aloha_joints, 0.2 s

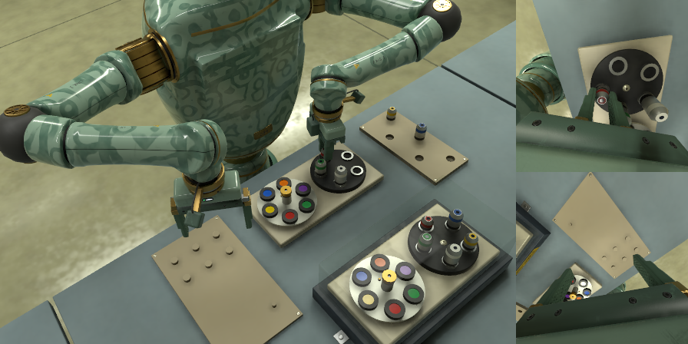R joints 129 62 -114 116 -109 106 -133, 431 -299 1042, 0 0 -100, -49 -87 0, 108. L joints 98 26 -103 130 110 -96 -156, 321 70 909, -1 -1 -100, 94 -34 -1, 23. Torso joints 302. Camera 936 -494 1764, -58 34 -74, 58 81 -8
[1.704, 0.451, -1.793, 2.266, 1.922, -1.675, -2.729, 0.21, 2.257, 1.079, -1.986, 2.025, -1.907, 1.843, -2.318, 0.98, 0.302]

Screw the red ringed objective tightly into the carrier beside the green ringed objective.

[1.703, 0.451, -1.793, 2.263, 1.922, -1.675, -2.731, 0.34, 2.256, 1.079, -1.987, 2.025, -1.907, 1.843, -2.319, 0.98, 0.302]
